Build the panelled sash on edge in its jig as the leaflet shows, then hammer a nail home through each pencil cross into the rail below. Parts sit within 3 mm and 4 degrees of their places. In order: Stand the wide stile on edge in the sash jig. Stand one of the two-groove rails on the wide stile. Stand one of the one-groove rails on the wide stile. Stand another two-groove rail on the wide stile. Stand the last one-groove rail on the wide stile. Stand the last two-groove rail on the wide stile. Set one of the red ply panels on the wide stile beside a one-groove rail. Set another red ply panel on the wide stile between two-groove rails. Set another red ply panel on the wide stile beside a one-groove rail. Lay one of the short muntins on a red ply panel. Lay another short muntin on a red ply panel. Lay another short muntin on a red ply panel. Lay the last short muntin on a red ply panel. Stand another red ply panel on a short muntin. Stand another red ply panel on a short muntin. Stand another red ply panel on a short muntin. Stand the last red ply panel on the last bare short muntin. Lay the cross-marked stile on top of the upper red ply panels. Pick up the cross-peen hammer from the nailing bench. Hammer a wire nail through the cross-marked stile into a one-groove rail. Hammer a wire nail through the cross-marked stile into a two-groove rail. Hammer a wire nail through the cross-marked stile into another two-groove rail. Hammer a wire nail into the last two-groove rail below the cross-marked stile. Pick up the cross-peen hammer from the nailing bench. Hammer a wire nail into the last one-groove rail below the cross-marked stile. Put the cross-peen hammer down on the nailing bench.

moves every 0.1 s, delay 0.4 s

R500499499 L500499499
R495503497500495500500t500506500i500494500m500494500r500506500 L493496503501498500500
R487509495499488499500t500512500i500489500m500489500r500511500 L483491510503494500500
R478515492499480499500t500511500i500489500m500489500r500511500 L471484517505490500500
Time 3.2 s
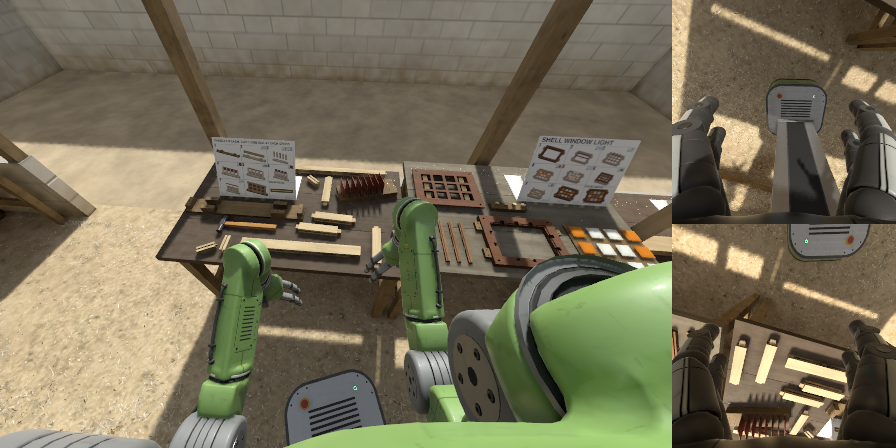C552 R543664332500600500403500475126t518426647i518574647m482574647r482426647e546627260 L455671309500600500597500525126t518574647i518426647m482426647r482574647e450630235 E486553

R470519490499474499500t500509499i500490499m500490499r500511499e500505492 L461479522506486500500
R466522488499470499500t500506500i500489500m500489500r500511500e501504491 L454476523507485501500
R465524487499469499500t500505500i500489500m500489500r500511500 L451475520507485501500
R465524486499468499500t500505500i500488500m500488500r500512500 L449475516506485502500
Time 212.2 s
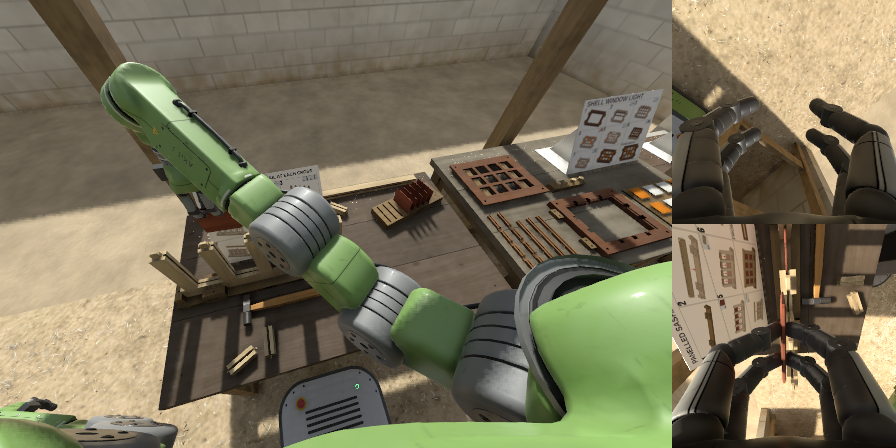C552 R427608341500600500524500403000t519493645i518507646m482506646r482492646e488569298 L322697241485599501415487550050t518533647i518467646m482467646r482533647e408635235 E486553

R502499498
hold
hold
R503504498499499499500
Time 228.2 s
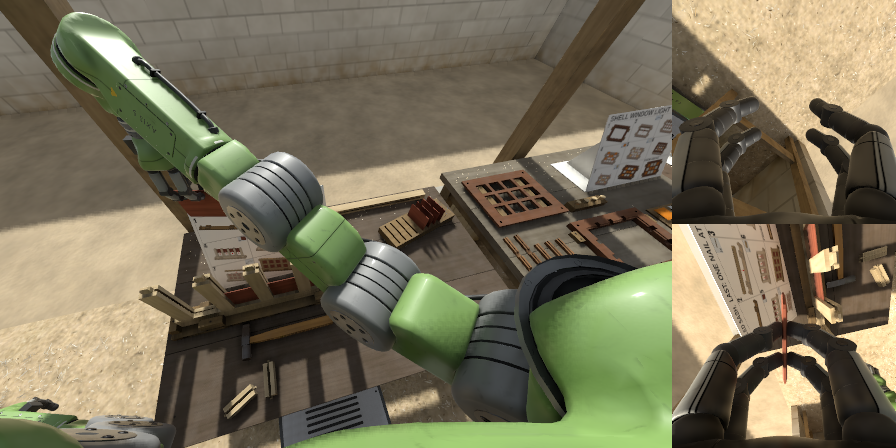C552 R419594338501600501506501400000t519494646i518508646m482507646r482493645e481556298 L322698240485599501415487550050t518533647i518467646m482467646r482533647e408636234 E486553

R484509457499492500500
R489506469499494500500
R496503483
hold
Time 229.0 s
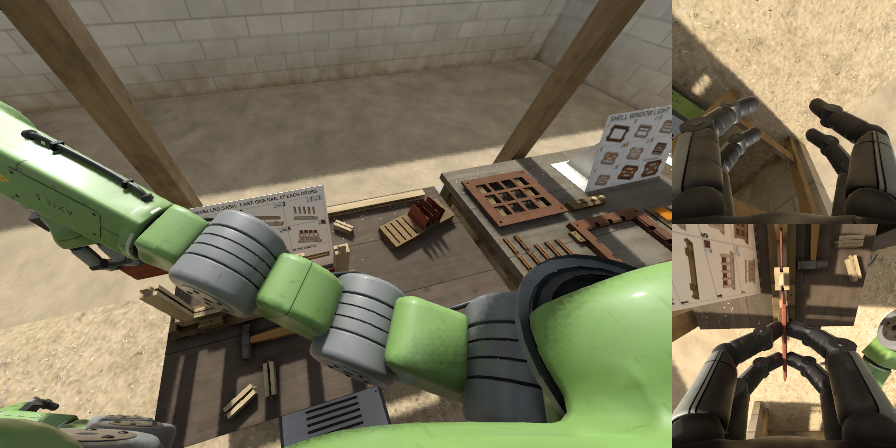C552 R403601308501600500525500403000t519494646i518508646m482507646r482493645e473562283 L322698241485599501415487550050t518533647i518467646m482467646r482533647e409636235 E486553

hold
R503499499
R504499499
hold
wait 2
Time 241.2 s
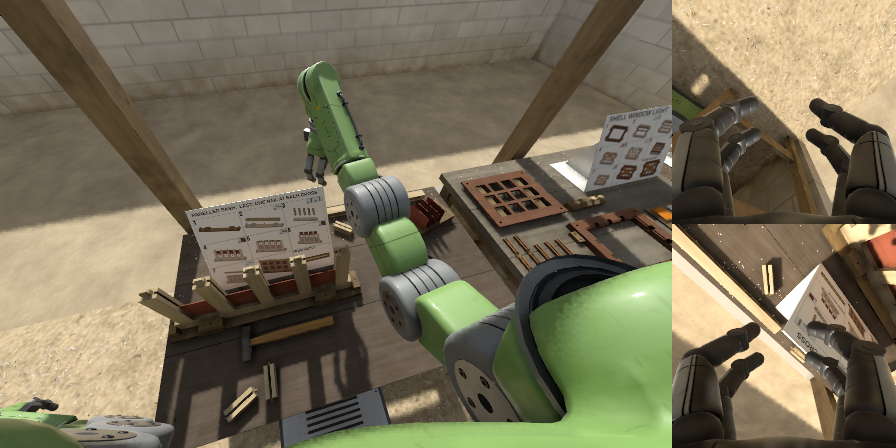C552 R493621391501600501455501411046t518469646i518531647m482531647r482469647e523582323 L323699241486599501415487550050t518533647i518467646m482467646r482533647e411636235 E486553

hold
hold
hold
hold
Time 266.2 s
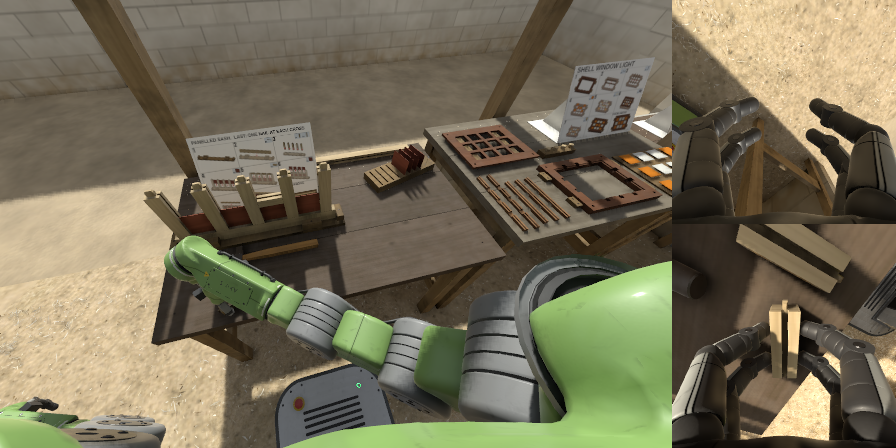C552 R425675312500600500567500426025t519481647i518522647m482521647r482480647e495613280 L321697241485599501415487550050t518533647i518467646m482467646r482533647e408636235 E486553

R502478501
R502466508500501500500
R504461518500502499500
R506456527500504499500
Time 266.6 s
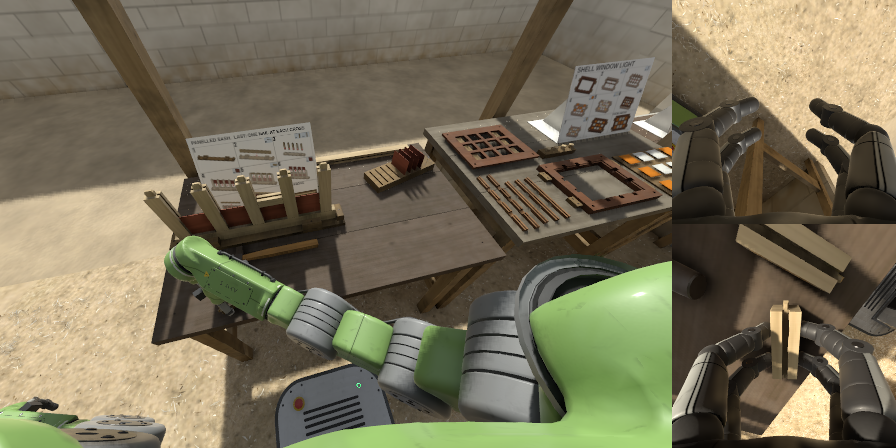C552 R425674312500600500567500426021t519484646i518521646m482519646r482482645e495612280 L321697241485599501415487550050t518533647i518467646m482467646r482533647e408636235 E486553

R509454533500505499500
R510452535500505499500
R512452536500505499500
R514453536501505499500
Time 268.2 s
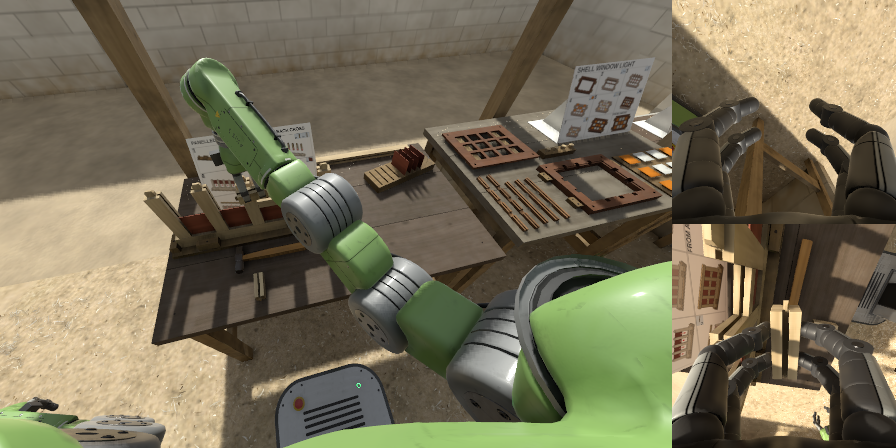C552 R449609367502600500543499410021t519484646i518521646m482519646r482482645e498568311 L321698240485599501415487550050t518533647i518467646m482467646r482533647e408636234 E486553

R546494531501508501500
R537501522501507501500
R524509513
R512510505501502500500
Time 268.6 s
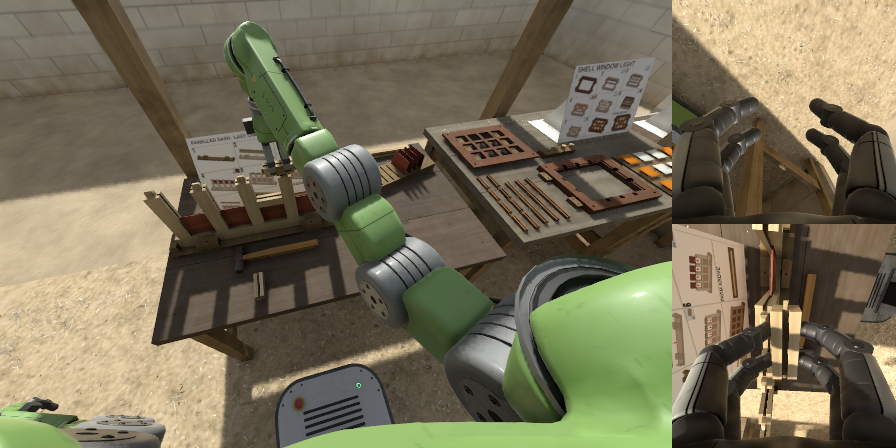C553 R466603383500600500531499405021t519484646i518521646m482519646r482482645e506563321 L321697240485599501415487550050t518533647i518467646m482467646r482533647e408636234 E486553

hold
hold
hold
hold
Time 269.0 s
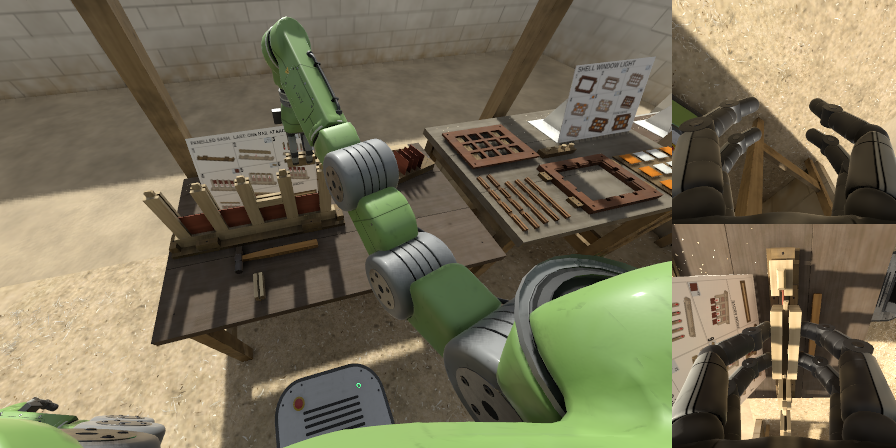C553 R477605390499600500525500403021t519484646i518521646m482519646r482482645e511566324 L321697240485599501415487550050t518533647i518467646m482467646r482533647e407636234 E486553

hold
hold
R502499498
hold
R502499498499500500500
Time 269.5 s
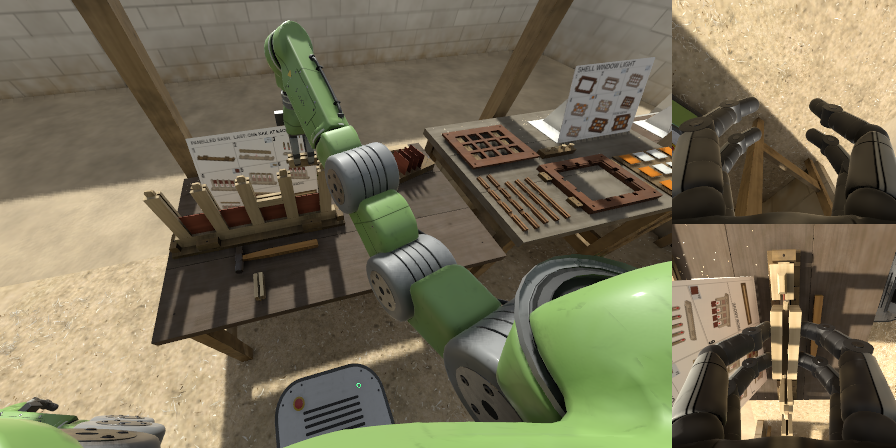C553 R477605390499600501524501403021t519484646i518521646m482519646r482482645e512566324 L321697240485599501415487550050t518533647i518467646m482467646r482533647e408636234 E486553

hold
hold
R501503499500499501500
R501506500500498502500
R502508501500497503500
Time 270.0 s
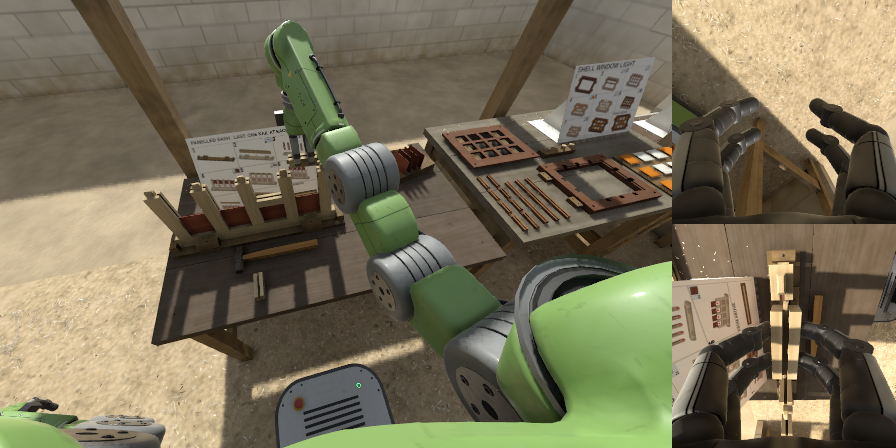C552 R477605390500600500524500403021t519484646i518521646m482519646r482482645e512566324 L321697240485599501415487550050t518533647i518467646m482467646r482533647e408636234 E486553

R501508501500497504500
R502509500500498504500
R502510499499500504500
R502508499
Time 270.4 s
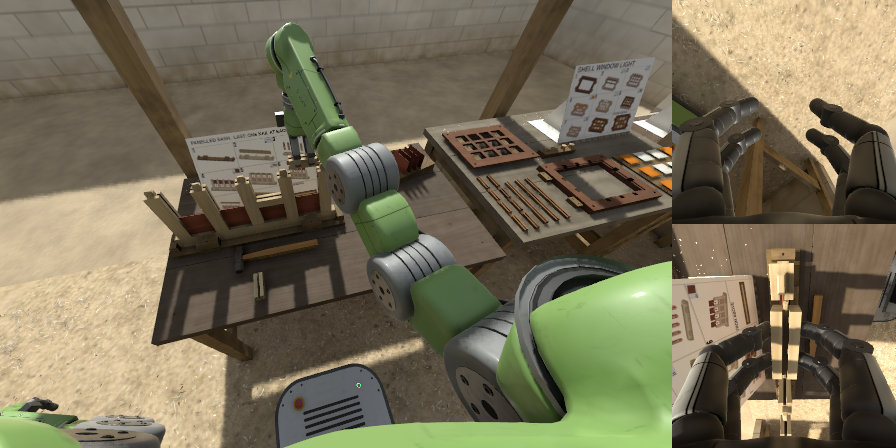C552 R477607390498600500526500403021t519484646i518521646m482519646r482482645e512568325 L321697240485599501415487550050t518533647i518467646m482467646r482533647e408636234 E486553

R502506499
R502504499500500501500
R503502499
R503501499
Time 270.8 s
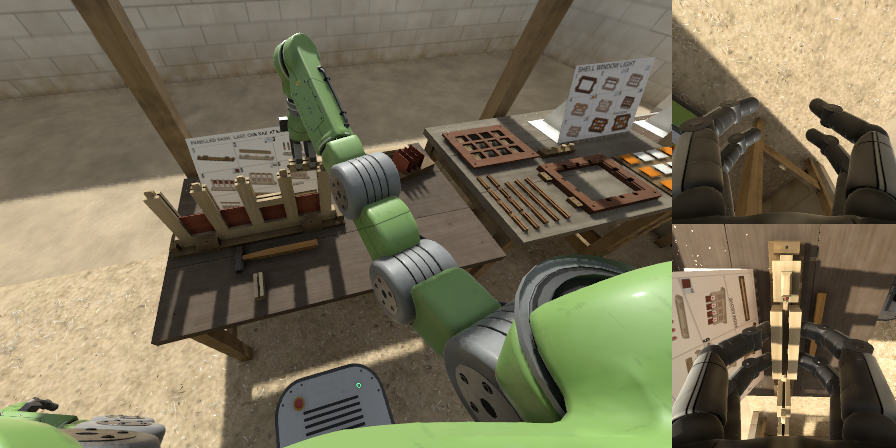C553 R477611390493600499528501404021t519484646i518521646m482519646r482482645e514573325 L321697240485599501415487550050t518533647i518467646m482467646r482533647e408636234 E486553

R503502499
R502503499
R501504499501500499500
R500505498501500497500
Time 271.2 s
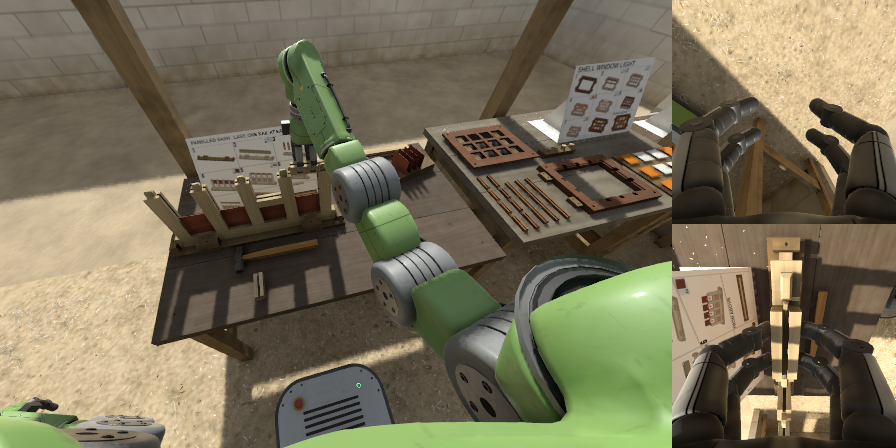C553 R477613391492600498528501404021t519484646i518521646m482519646r482482645e514574325 L321697240485599501415487550050t518533647i518467646m482467646r482533647e408636234 E486553

R499506498501500495500
R499507498501500494500
R500507498502500495500
R500504498
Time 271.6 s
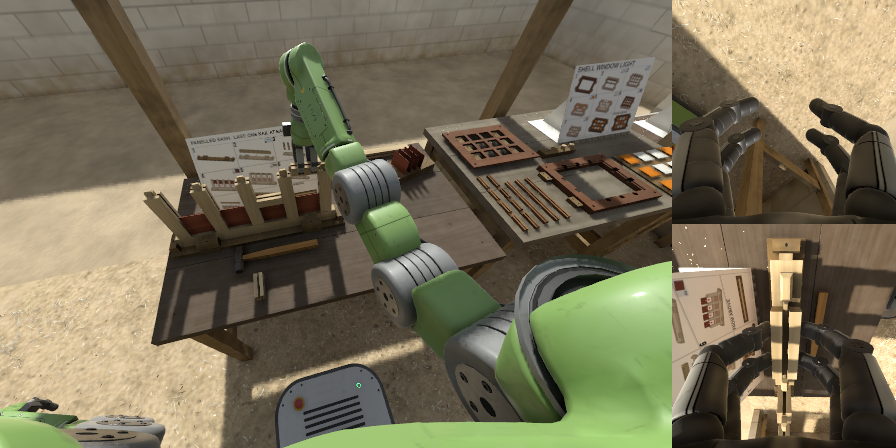C553 R478614391492600499528501404021t519484646i518521646m482519646r482482645e514575325 L321697240485599501415487550050t518533647i518467646m482467646r482533647e408636234 E486553

hold
R502499499500500500500
hold
R502502499
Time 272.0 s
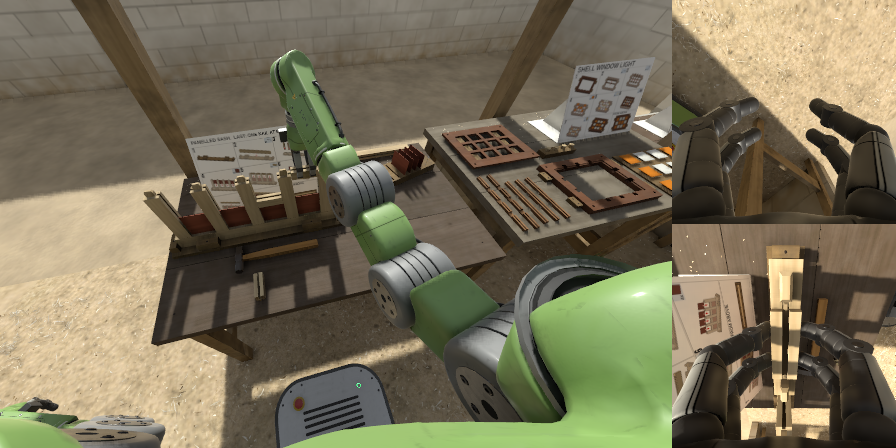C553 R477618390500600501528501404021t519484646i518521646m482519646r482482645e512576324 L321697240485599501415487550050t518533647i518467646m482467646r482533647e408636234 E486553

R501512499
R501525499
R501535499
R502536499
R502531498
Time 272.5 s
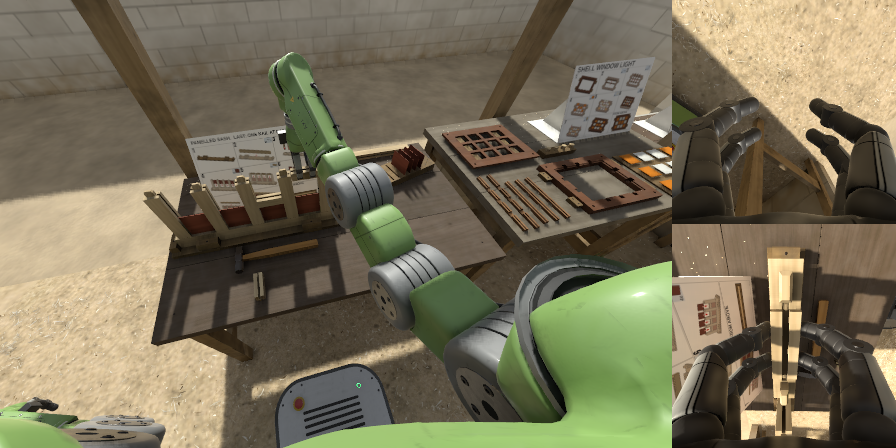C552 R477618390500600501528501404021t519484646i518521646m482519646r482482645e512578324 L321697240485599501415487550050t518533647i518467646m482467646r482533647e408636234 E486553

R502523499
R501517499
R501513499
R501508498
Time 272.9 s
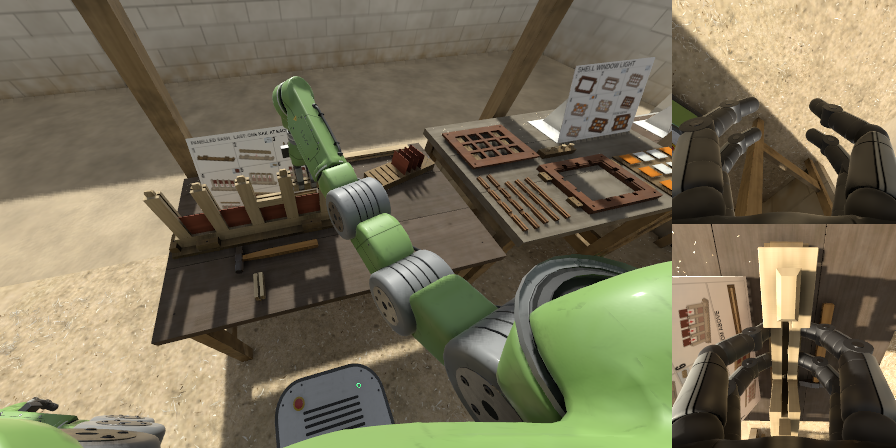C553 R477632390501600501528500404021t519484646i518521646m482519646r482482645e512588323 L321697240485599501415487550050t518533647i518467646m482467646r482533647e408636234 E486553

hold
R502500499
hold
hold
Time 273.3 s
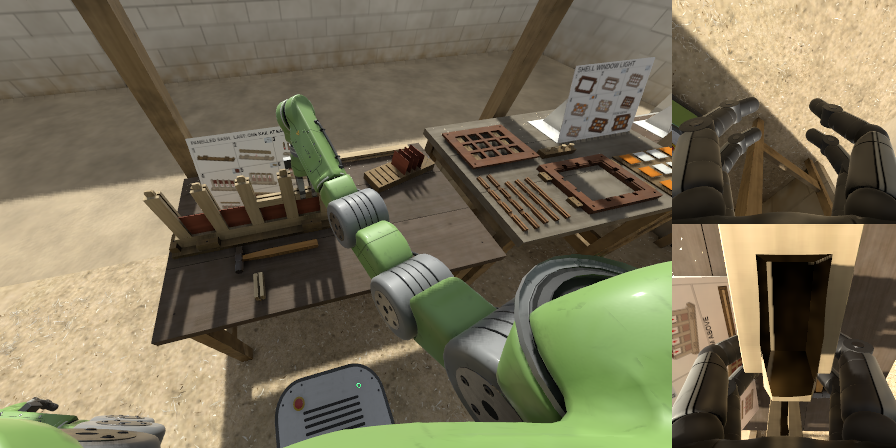C552 R477639390500600501528501404021t519484646i518521646m482519646r482482645e512591322 L321697240485599501415487550050t518533647i518467646m482467646r482533647e408636234 E486553

R501500499i501454471m501456473
Rt500517492i500474489m500475490r500524489
Rt500501500i500499500m500499500r500501500
Rt500499500i500501500m500501500r500499500
Rt500499500i500501500m500501500r500499500
Rt500499500i500501500m500501500r500499500
Rt500498500i500502500m500502500r500498500
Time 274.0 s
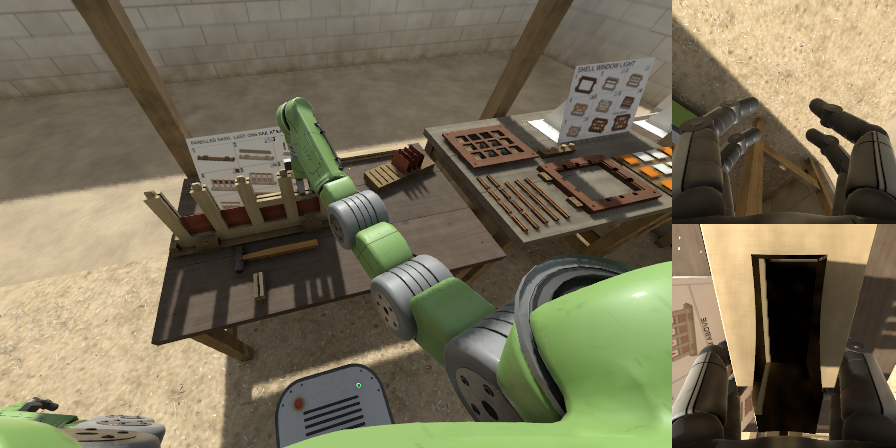C552 R477640390500600501528501404022t519483646i518521646m482520646r482482646e512591323 L321697240485599501415487550050t518533647i518467646m482467646r482533647e408636234 E486553

Rt500490500i500508500m500508500r500491500
Rt500490500i500508500m500508500
Ri500504500m500505500r500494501
Rt500498500m500501500
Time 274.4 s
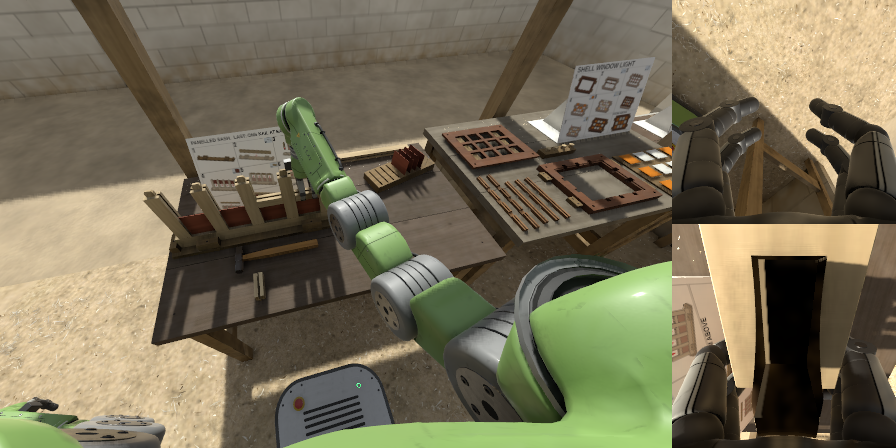C552 R477640390500600501528501404027t519481647i518524647m482522646r482479646e512592322 L321697240485599501415487550050t518533647i518467646m482467646r482533647e408636234 E486553

Ri500499500
Ri500499500
hold
hold
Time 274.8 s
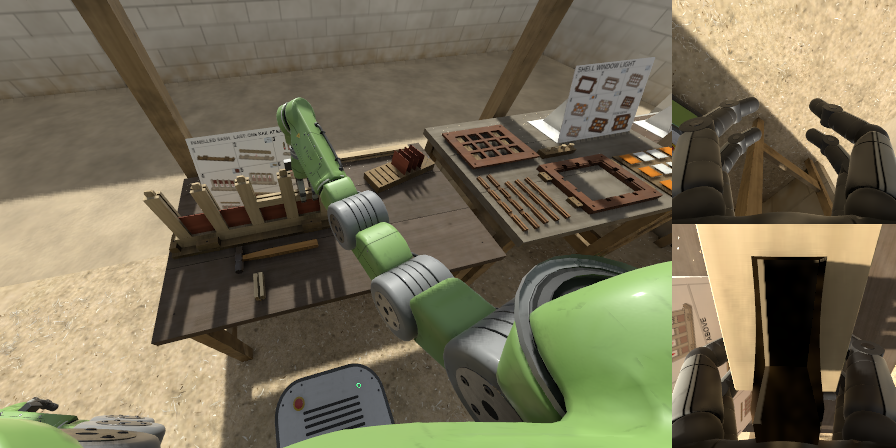C552 R477640390500600501528501404043t519471647i518530647m482529647r482471647e512592322 L321697240485599501415487550050t518533647i518467646m482467646r482533647e408636234 E486553

R502484499 L506492512499505500500t500498500i500502500m500502500r500498500
R502468499 L511485525499512499500t500493498i500510498m500510498r500489498
R501453500 L516477538498517499500t500498500i500503500m500503500r500497500
R502448499 L520474545498520498500i500499501m500499501r500501501
R502443499 L524472549497522498500m500496501r500504501
R505446500 L527472549497523498500
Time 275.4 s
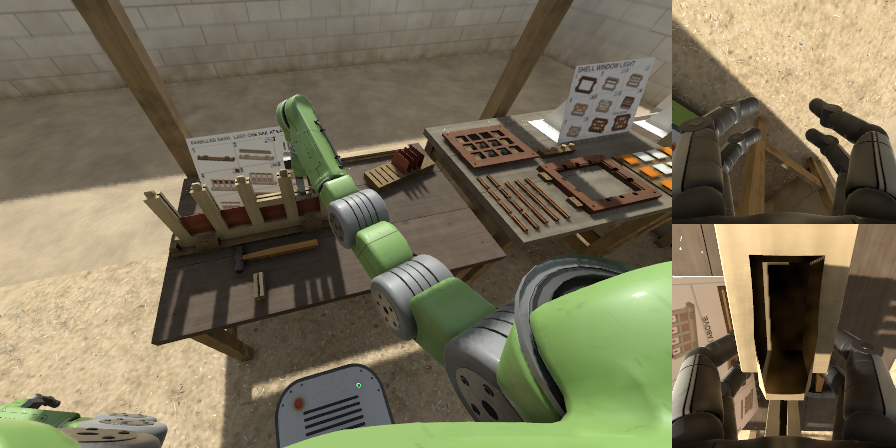C552 R477634390500600501528501404043t519471647i518529647m482529647r482471647e512588323 L323695245486599501419487557044t518530646i518470646m482470646r482530646e409637236 E486553

R519458507500503499500 L529472548498524498500
R538472515500507499500 L530472547498524497500
R552487520499510500500 L534473546498524497500
R559495521500512500500 L536473546498524498500
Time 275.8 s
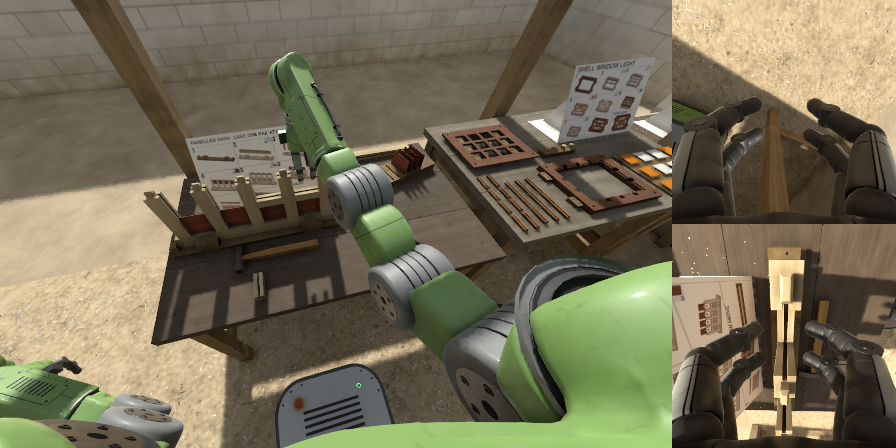C553 R477612390500600501528501404043t519471647i518529647m482529647r482471647e512572324 L332684264488599501439492579045t518530647i518469647m482469647r482530647e413638242 E486553

R562500519500512500500 L539475544498524498500
R562499516500512500500 L541476542498524498500
R561499513500512500500 L543478539498525498500
R562499510501512500500 L546480537498525498500
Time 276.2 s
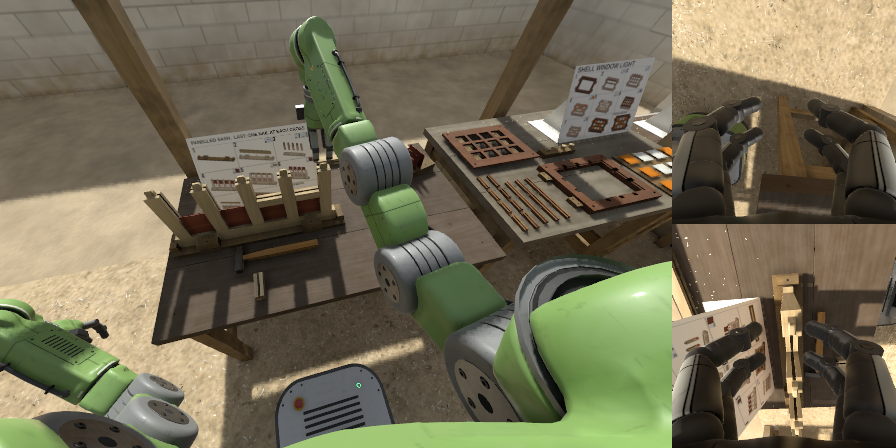C553 R495605398501600501516500401043t519471647i518529647m482529647r482471647e521565328 L345673283490600501469496595045t518530647i518469647m482469647r482531647e416637249 E486553

R563499508501512500500 L549482535498526497500
R563499506500512499500 L551483533498526497500
R561499503500512499500 L553485530498526498500
R557500501500511500500 L555488527498526498500
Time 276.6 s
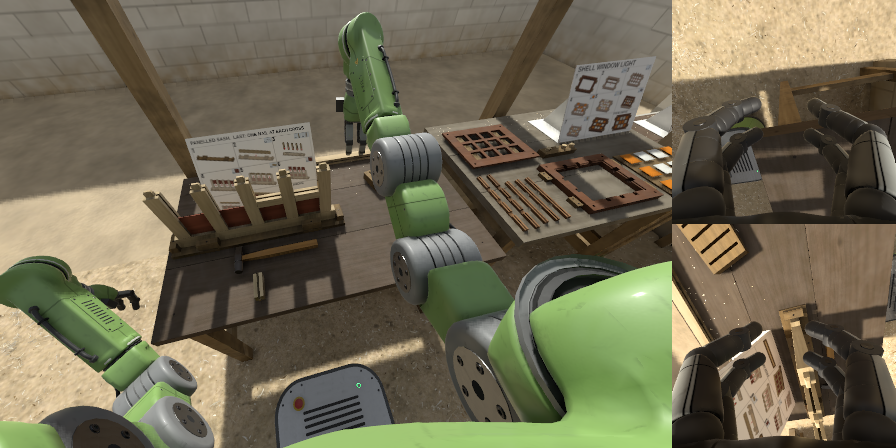C553 R520605405501600501498501400043t519471647i518529647m482529647r482471647e533566331 L362664300492600501503499600045t518530647i518469647m482469647r482531647e422634255 E486553

R546499499500508500500 L557491524499527498500
R533499498500506499500 L558492521499527498500
R518499498 L559495518499528498500
L560497514499528498500
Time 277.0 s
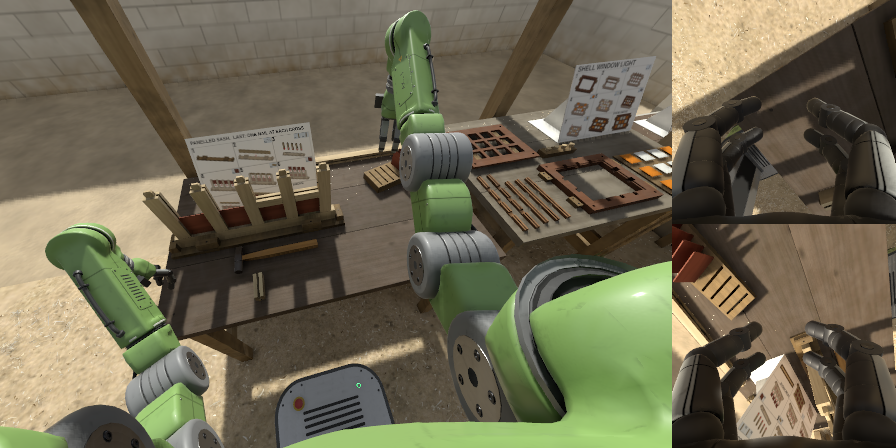C553 R545605407501600500482500402043t519471647i518529647m482529647r482471647e546566333 L383658313495600500539502592045t518530647i518469647m482469647r482531647e430626257 E486553

L561500510499528498500
L561501507499528498500
L560502504500527497500
L555502501500525497500
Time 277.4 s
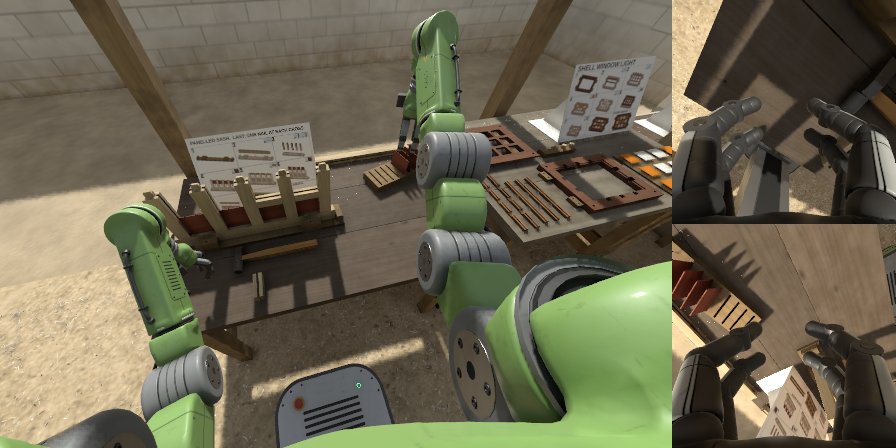C553 R554605407501600500476500403043t519471647i518529647m482529647r482471647e550565333 L407656321496600500571503570045t518530647i518469647m482469647r482531647e439622256 E486553

L545502498500520498500
L532502497500515498500
L517501498500508498500
L506501499
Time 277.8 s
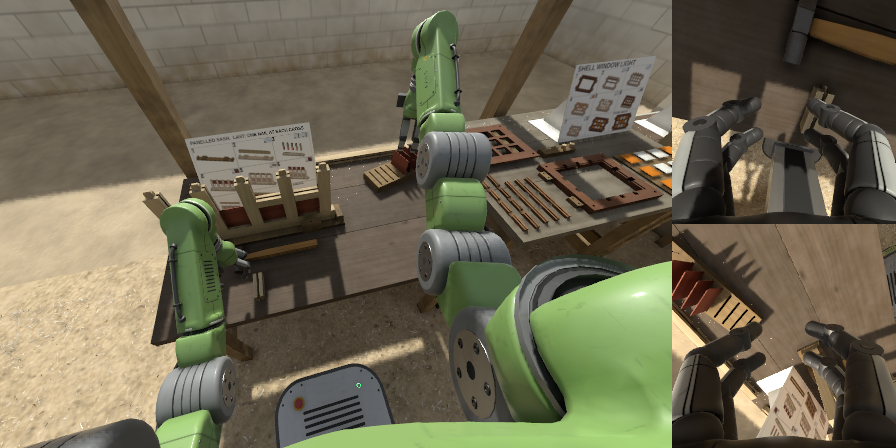C553 R554605407501600500476500403043t519471647i518529647m482529647r482471647e550565333 L432657323498600500592501538045t518530647i518469647m482469647r482531647e446622252 E486553

hold
L499500499500500500500
hold
hold
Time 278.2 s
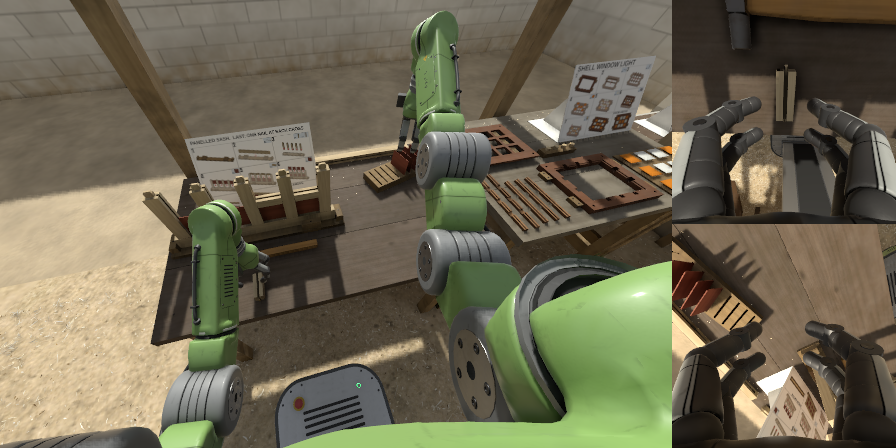C553 R554605407501600500476500403043t519471647i518529647m482529647r482471647e550565333 L441657323499600500597500525045t518530647i518469647m482469647r482531647e448622251 E486553

R499498497 L499500498
R498498497 L498500498
hold
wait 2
R499497499 L500498499
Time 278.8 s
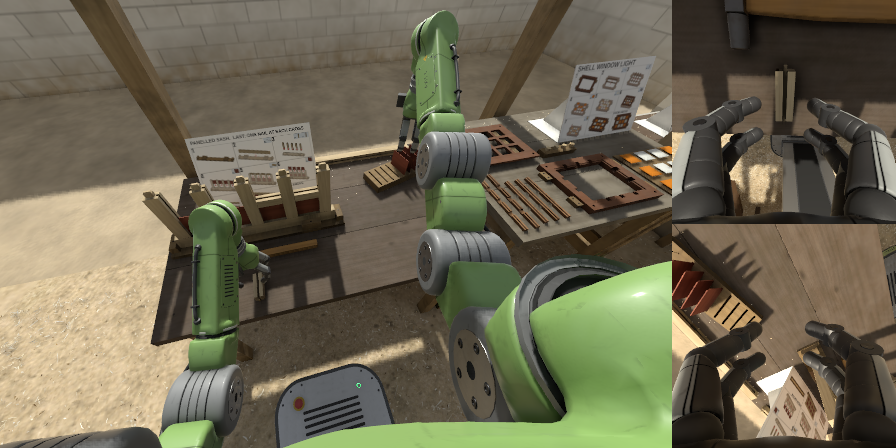C553 R554605407501600500476501403043t519471647i518529647m482529647r482471647e550565333 L441657323500600500597500525045t518530647i518469647m482469647r482531647e448622251 E486553

R499492498e500494501 L500492499e500493502
R499483498e500486501 L500484499e500484502
R500476498e500478501 L500476499e500477502
R500471498e500473501 L499471498e500473502
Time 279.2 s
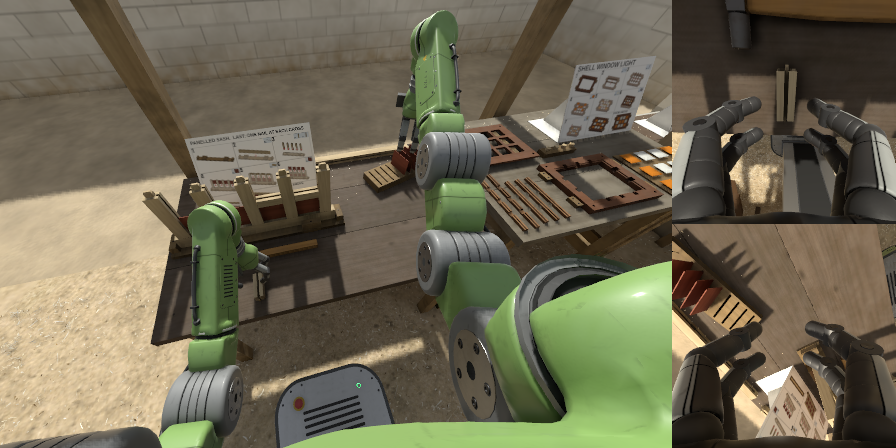C553 R554604407501600500476500403043t519471647i518529647m482529647r482471647e549565333 L440657323500600500597500525045t518530647i518469647m482469647r482531647e448622251 E486553

R500472498e500474501 L499472499e500473502
R499474498e500475501 L500475499e500475502
R499477498e500477501 L500477499e500478502
R499479498e500480500 L499479499e500480502
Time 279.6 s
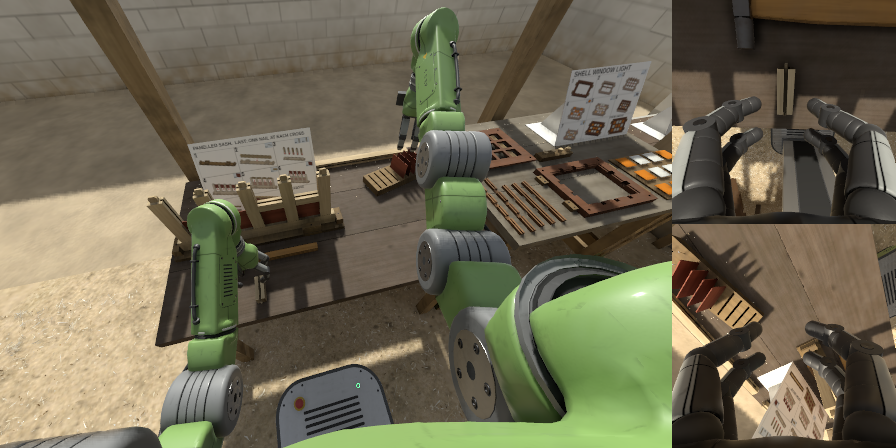C553 R554603407501600500476501403043t519471647i518529647m482529647r482471647e550564333 L440656323500600500597500525045t518530647i518469647m482469647r482531647e448621251 E486553

R500484498e500485500 L499485499e500484501
R500492498e500492500 L500493499e500491501
Le500498501
hold
